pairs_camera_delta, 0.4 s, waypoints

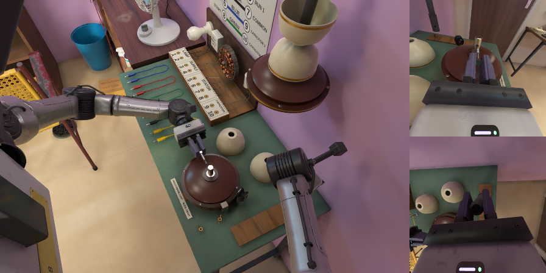R 256 101 708, 49 20 85, 54 69 -48, 21. L -17 45 888, 43 75 -51, -90 36 -23, 12. Base. Camera 866, -2 -56 -83

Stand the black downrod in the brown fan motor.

R: position x=-129 y=-63 z=-26 rotation rx=-0.3 ry=+7.4 rz=+9.5 grip=-21 | L: position x=+0 y=+0 z=+0 grip=-12 | base forward=+0 left=+0 turn_left=+0.0
